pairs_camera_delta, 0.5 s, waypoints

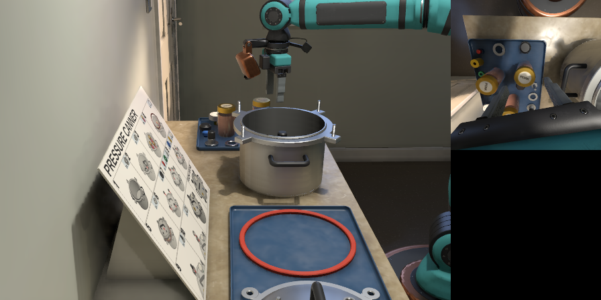R 141 -161 1432, 0 92 40, 26 38 -89, 72. Camera 1439, 0 -92 -40

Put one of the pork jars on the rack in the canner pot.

position x=-1 y=+50 z=+25 rotation rx=+0.3 ry=-0.7 rz=-0.2
